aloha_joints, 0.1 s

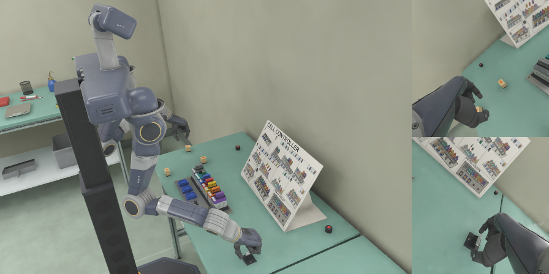R joints 2 -12 50 97 40 -67 -58, 310 -408 35, -1 0 -100, 100 1 -1, 26, tips 15 18 124, 15 76 125, 6 43 74, -10 40 66, -21 39 60. L joints -24 -26 53 122 37 -71 -26, 328 321 143, 1 0 -100, -100 9 -1, 17, tips 15 -24 124, 15 -69 125, 7 -44 74, -10 -40 66, -21 -39 60. Torso joints 681. Base. Camera -68 -1171 986, 29 82 -49, 92 -38 -9
[-0.413, -0.453, 0.919, 2.126, 0.647, -1.231, -0.458, 0.17, 0.015, -0.024, 0.124, 0.015, -0.069, 0.125, 0.007, -0.044, 0.074, -0.010, -0.040, 0.066, -0.021, -0.039, 0.060, 0.028, -0.213, 0.867, 1.685, 0.694, -1.167, -1.016, 0.27, 0.015, 0.018, 0.124, 0.015, 0.076, 0.125, 0.006, 0.043, 0.074, -0.010, 0.040, 0.066, -0.021, 0.039, 0.060, 0.681, 0.000, 0.000, 0.000]

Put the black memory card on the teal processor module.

[-0.413, -0.453, 0.919, 2.126, 0.646, -1.231, -0.458, 0.18, 0.016, -0.025, 0.125, 0.015, -0.069, 0.125, 0.007, -0.043, 0.074, -0.010, -0.040, 0.066, -0.021, -0.039, 0.060, 0.028, -0.212, 0.867, 1.685, 0.694, -1.167, -1.016, 0.11, 0.015, 0.030, 0.124, 0.015, 0.064, 0.125, 0.006, 0.043, 0.073, -0.010, 0.040, 0.066, -0.020, 0.039, 0.060, 0.681, 0.000, 0.000, 0.000]
